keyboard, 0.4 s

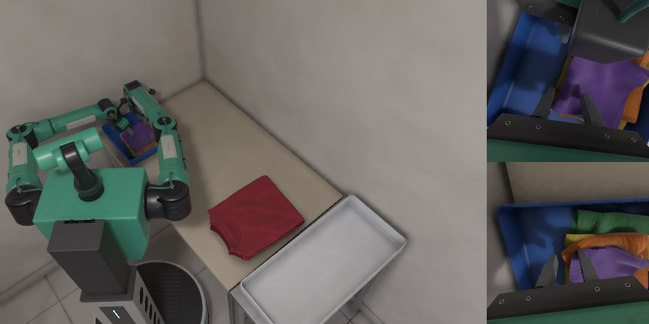R -521 1490 1435, 0 100 0, 74 0 -67, 36. L -582 1490 1361, 20 96 21, 79 -3 -61, 46. Base. Camera 1543, 0 79 61, 100 0 0

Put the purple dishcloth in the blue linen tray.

R> d6 r19 s2 L> r18 s2
